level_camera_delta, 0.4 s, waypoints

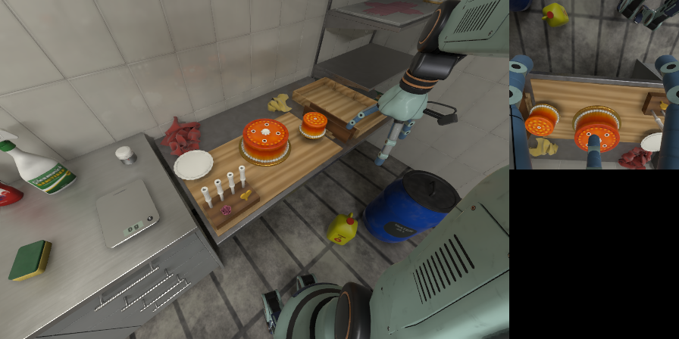R 341 350 382, 0 100 0, -98 0 -21, 142, tips 0 -82 147, 71 41 147, -71 41 147. Base. Camera 686, 0 79 62, 100 0 0

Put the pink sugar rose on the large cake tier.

B505496508
